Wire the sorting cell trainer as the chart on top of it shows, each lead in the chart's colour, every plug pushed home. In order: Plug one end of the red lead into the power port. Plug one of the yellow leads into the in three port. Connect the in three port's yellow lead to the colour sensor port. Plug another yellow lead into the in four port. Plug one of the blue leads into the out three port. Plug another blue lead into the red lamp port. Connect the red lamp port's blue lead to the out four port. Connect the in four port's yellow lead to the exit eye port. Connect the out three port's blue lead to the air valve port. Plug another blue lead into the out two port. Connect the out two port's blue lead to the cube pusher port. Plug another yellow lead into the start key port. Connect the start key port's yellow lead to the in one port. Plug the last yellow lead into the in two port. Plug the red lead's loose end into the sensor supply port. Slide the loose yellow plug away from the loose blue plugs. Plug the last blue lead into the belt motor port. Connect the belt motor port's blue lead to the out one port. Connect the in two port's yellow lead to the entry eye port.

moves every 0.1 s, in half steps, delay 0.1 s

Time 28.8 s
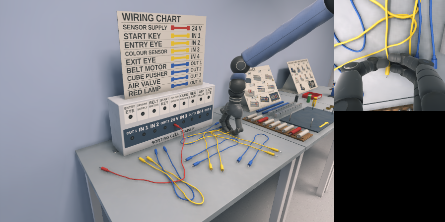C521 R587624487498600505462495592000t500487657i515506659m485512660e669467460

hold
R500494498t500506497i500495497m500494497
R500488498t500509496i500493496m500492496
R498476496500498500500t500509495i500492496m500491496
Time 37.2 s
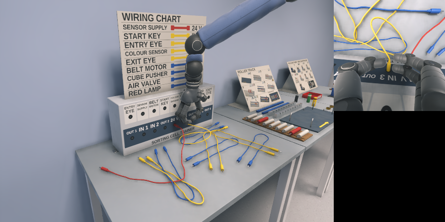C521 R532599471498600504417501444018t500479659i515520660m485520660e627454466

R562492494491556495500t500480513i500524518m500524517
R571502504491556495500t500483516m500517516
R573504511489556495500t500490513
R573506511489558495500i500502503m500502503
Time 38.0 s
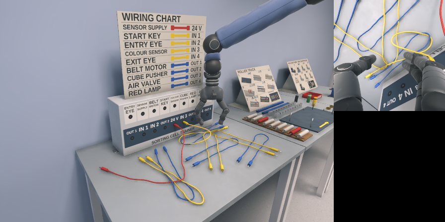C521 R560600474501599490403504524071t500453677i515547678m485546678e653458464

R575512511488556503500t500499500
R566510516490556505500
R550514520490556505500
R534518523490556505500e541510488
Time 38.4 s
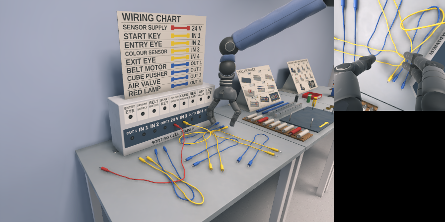C521 R575603477494598483421505561072t500452676i515547678m485546678e669461461

R512520525492548505500
R500518524496538504500
R493514517498524504500
R497508508500514504500
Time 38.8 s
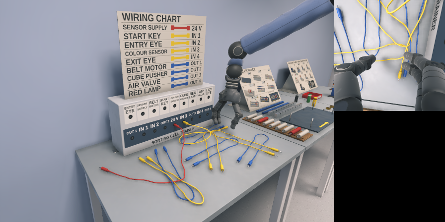C521 R577608483485597481444507583072t500452677i515547678m485546678e672463460

R498502502500506502500
hold
R498498498
hold
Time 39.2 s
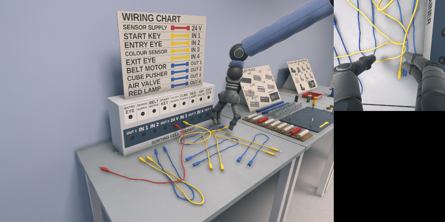C521 R577609484483597482448507585072t500452677i515547678m485546678e673463459

hold
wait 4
R502496498
hold
hold
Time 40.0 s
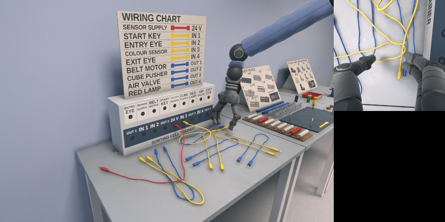C521 R576609484483597482448507585072t500452677i515547678m485546678e673463459

R500496498500502500500
R500504500498502502500
R502514504498500504500
R504524504498500504500
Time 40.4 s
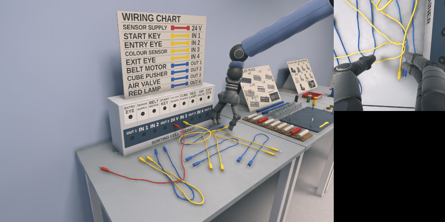C521 R576611485482596481448507585072t500452677i515547678m485546678e673464459

R504526504498502504500
R500522502
R502518500
R502510498
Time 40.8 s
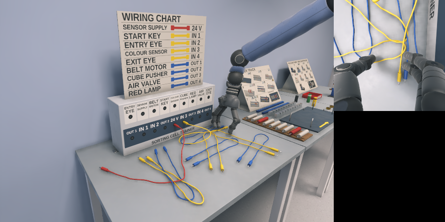C521 R577616486480596480449507585072t500452677i515547678m485546678e671466459

R506504497
R514500501
R524500502
R528500503
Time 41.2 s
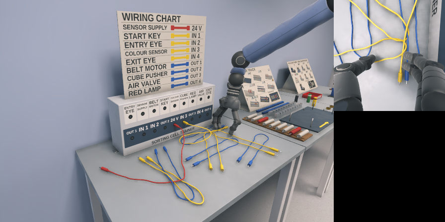C521 R579617486480596480448506585072t500452677i515547678m485546678e673467459

R530500499m500501501
R528500493
R525498486e510494497
R520498482
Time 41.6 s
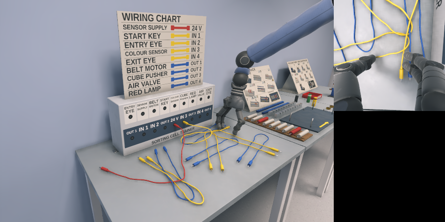C521 R584617486479596481448506585073t500452677i515547678m485548678e677465458

R516494482t500504494i500496494m500496496
R509484489t500509489i500488482m500488484
R502472498502502496500t500511483i500489483m500487482
R499472506507506491500t500511487i500490488m500489486
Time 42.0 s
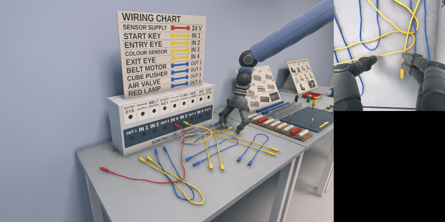C521 R586614484480596481449506586053t500461666i515535664m485536666e680464457

R497480512513508487500t500507492i500491496m500490494
R497486516514510483500i500497499m500497499
R494486519516510480500t500502500i500495500m500495500
R496488518516510480500t500504500
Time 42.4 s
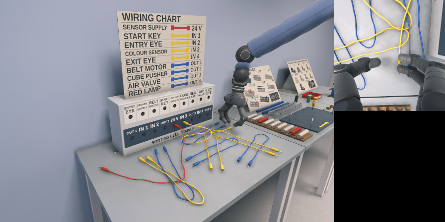C521 R586611488490599492456503590039t500468658i515529660m485529660e677463458

R497490516514510483500t500498504i500495499m500496499
R499496510511508487500t500503500i500499500m500499500
R498500504507504491500
R500502500
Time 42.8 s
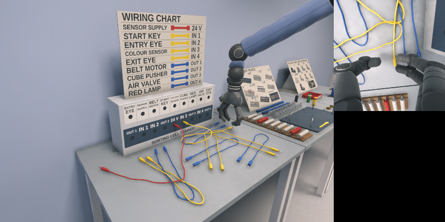C521 R586611491499600500461500592033t500470659i515526660m485527660e672463460

R500502498
R500502496
R500502496
hold
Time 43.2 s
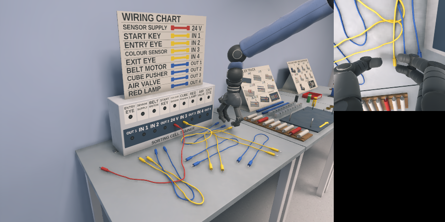C521 R586612491500600500461500592032t500472659i515526660m485527660e671464460

R500498498
hold
hold
R500502502504494502500t500503500i500496500m500496500
R499510506508488503500t500510500i500495500m500495500
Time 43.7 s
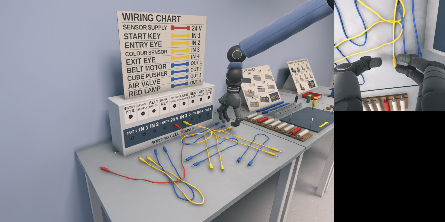C521 R586613492499600501459499591032t500472659i515526660m485526660e671464460

R499522510512482505500t500509500i500495500e500502500
R497528514517478509500t500503500i500495500m500495500e508504497
R497528510513480509500t500501500i500495500m500495500
R501524506509488505500t500501500
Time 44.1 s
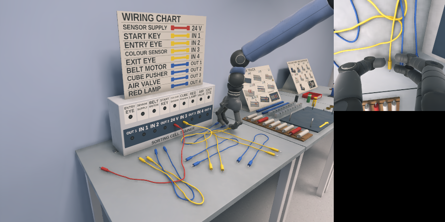C521 R585619495494599510448489584018t500479659i515520660m485520660e672465460

R500522502t500499500i500499500m500499500
R500516500502498502500t500502498i500498499m500498499
R500510496t500500499i500499500m500499500
R502506496t500503499i500498499m500498499
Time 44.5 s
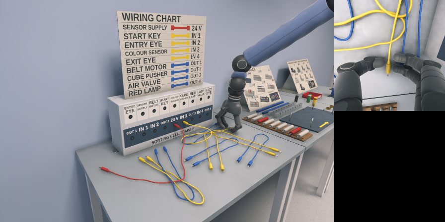C521 R585623495493599511446487583015t500480658i515517660m485518659e671467459

Rt500504499i500496499m500496499
R500500498t500505498i500495498m500496498
Rt500503499i500497499m500497499
Rt500503499i500497499m500497499
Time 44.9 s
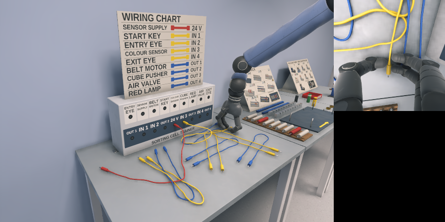C521 R585624495493599511446486583006t500485656i515513658m485514658e671467459

Ri500498500
Rt500503499i500497499m500497500
hold
Rt500503500i500498500m500497501
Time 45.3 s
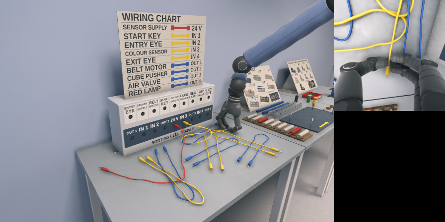C521 R585624495492599511446486583002t500487656i515511658m485512658e671467459

Ri500498500m500497500
Rt500503499i500498500
Rt500504499i500497500m500496500
hold
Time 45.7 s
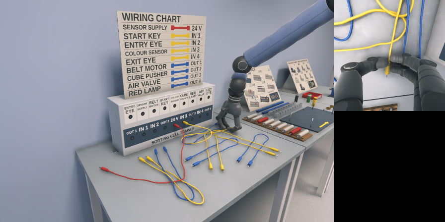C521 R585624495492599512446486583001t500487657i515509658m485511658e671467459

Rm500496499
Rt500504498i500497499m500495499
hold
Rt500505498
hold
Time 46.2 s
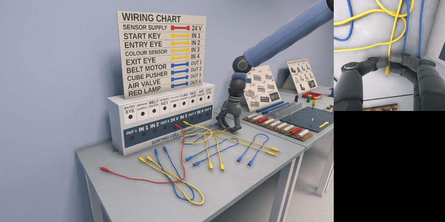C521 R585623495492599512446486583000t500487658i515508658m485511659e671467459

Rt500506497i500497499m500494498
R500496498t500509495i500494497m500492496
R500490498m500491496
R498478496500498500500t500510494i500494497
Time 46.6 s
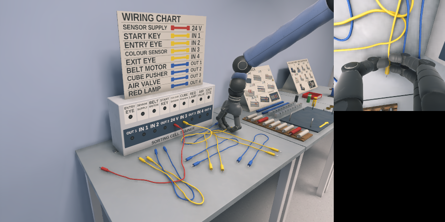C521 R585623495493599511446486583000t500488658i515507658m485511659e671467459

R493464493500494500500t500508495i500496498m500491496
R484448483500484498500t500505497i500498499m500494498
R474436476498472498500t500504498i500499500
R455430466498460496500t500505497e485476507
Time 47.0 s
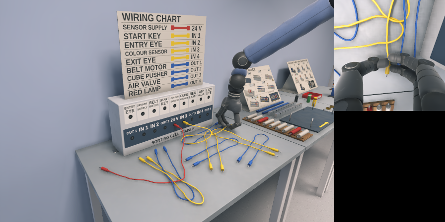C521 R582615493492599511439487578000t500488658i515506658m485511660e674463459

R442432457497450494500t500506496i500497498m500493497e471478511
R427438448497444494500t500508496i500496498m500492497e455482514
R422446443497444494500t500509495i500495497m500492496e445486515
R416450439499442494500t500510494i500495497m500491495e431482518
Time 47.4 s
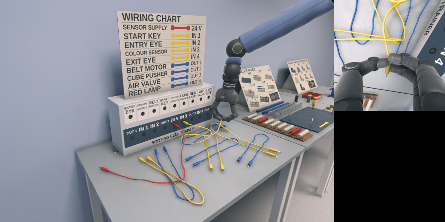C521 R570602484492599506415489551000t500488659i515506659m485511660e667459461

R416452439499442494500t500511493i500494496m500489494
R416454437499442494500
R414452438499444494500
R416456437501442494500m500489495
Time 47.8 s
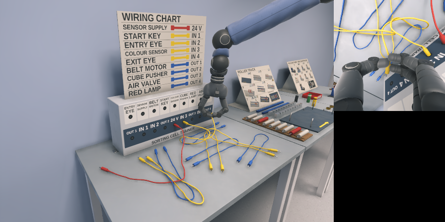C521 R552593472493600504401493511000t500488659i515506659m485511660e652455465

R416456439501442494500e410478508
R416454439502442496500e408476506
R417454447504444496500e410472504
R426462465504446496500
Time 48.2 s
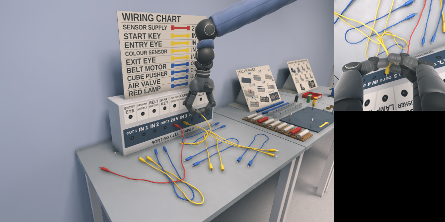C521 R535584459495600503405497470000t500489659i515505659m485511661e633450466

R436466486502452496500
R454480500502460498500
R469492509502470498500
R485498509502484500500
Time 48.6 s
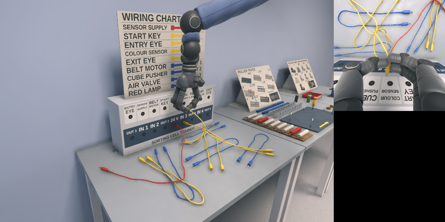C521 R523579457497600504420500440000t500489659i515505659m485511661e622447465

R494502503502494500500
R500502498t500508495i500496498m500491496
R500500498500498500500t500505497i500499499m500494497
hold
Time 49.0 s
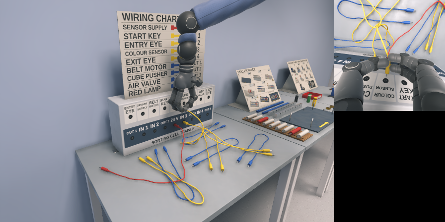C521 R521580458497600504423500436000t500489659i515506659m485511661e621447465

hold
Ri500498499
hold
hold
R498496500
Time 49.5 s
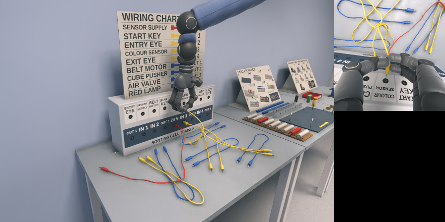C521 R521580458497600504424500436000t500488659i515506659m485511661e621447465

R496496502500498500500
R494496505
R494496505500498500500
R494494505500498500500
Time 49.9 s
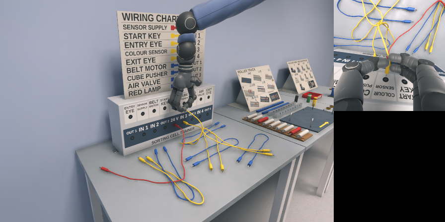C521 R520580460497600504424500435000t500488659i515506659m485511661e620447465

R496494504500498500500
R496494504500498500500
R497496506
R495500507
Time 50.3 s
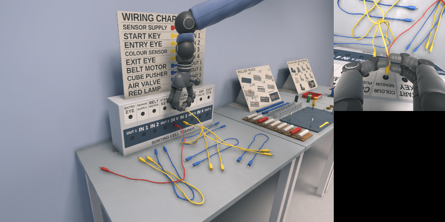C521 R519580461497600503425500434000t500488659i515506659m485511661e620447465

R494504505
R496502504
R496498504e492500499
R497494506e492494499
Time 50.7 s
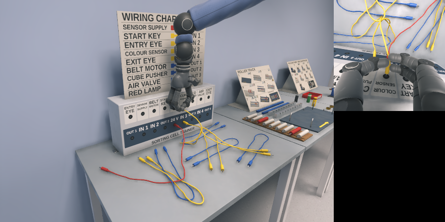C521 R518581463497600503425500434000t500488659i515506659m485511661e619447465

R495494507e492500499
R495494509t500507496i500496498m500492497e494506499
R495492509t500508495m500491496
R496496504t500509494i500495497m500490495
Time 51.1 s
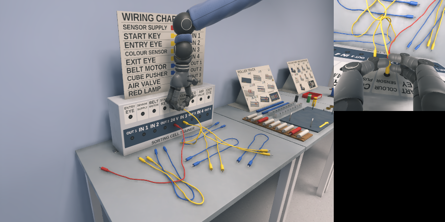C521 R518580464497600503425500434000t500489659i515506659m485511661e618447465

R496496502t500510494i500494497m500489495
Rt500511493i500494496m500488494
hold
Ri500494496
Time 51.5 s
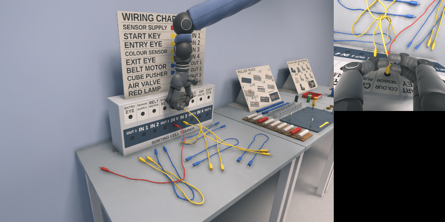C521 R518580464497600503425500434000t500489659i515505659m485511661e618447465

hold
Rt500515490i500491494m500485492
R496494502t500518488i500489493m500482490
R494494505t500518487i500488493
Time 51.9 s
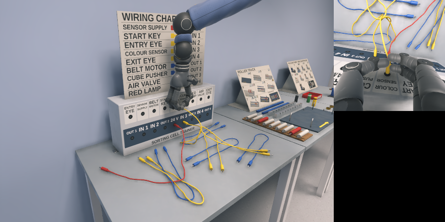C521 R518580464497600503425500434000t500489659i515505659m485512661e618447465

R491494509t500518487
R489494511i500488492m500481489
R487494513t500518487
R491496509
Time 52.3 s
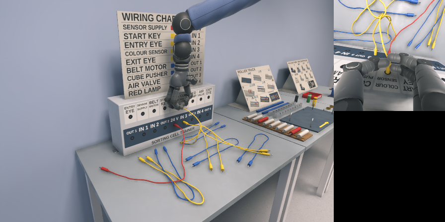C521 R517580465497600503425500434000t500489659i515504659m485512661e617447465

hold
R491496511
hold
hold
R491496509t500517488i500489493m500482490
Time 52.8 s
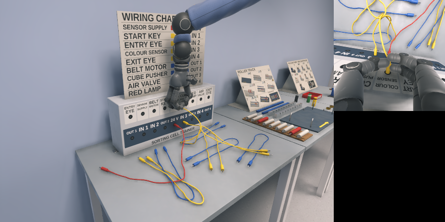C521 R517580465497600503425500434000t500490659i515504659m485512661e617447465

R493496507t500509492i500497496m500490493
R494494505t500497498i500508500m500500497
R496494500t500492500i500513501m500505499
R498490500t500491501i500513502m500506500
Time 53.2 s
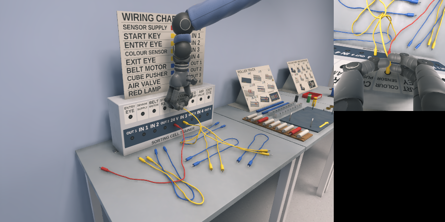C521 R517580465497600503425500434000t500489658i515508658m485512660e617447465

R500486500t500491501m500507500
R508476497500504500500t500493501i500503500m500503500
R519470490500510500500t500499500
R541466484498520500500
